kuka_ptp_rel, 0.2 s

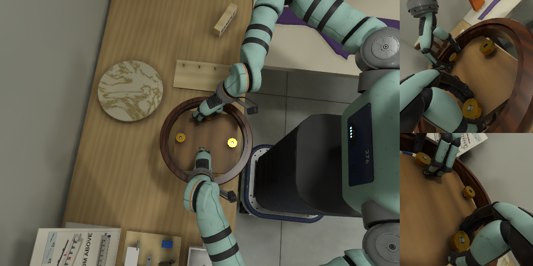R joints 77 58 -69 120 76 -78 81, 474 -88 985, 0 0 -100, 89 45 0, 37, tips 13 15 104, 20 64 106, 5 64 105. L joints 68 51 -55 102 114 -74 -3, 471 67 984, 1 0 -100, -12 99 0, 36, tips 13 -14 104, 20 -63 105, 5 -63 105. Torso joints 266. Base. Camera 484 191 1841, 1 -25 -97, -99 -11 2

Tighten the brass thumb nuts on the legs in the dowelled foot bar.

R: PTP_REL {A1 -0.02, A2 -0.03, A3 -0.09, A4 0.12, A5 -0.14, A6 -0.33, A7 0.70}
R: GRIP(36.5)
L: PTP_REL {A1 0.10, A2 -0.18, A3 0.05, A4 -0.35, A5 0.79, A6 -0.45, A7 -0.90}
L: GRIP(23.6)
L: SET_thumb({thumb_x -1.0, thumb_y -9.1, thumb_z 0.1})
L: SET_index({index_x 0.0, index_y 8.4, index_z 0.7})
L: SET_middle({middle_x 0.0, middle_y 9.2, middle_z -0.1})
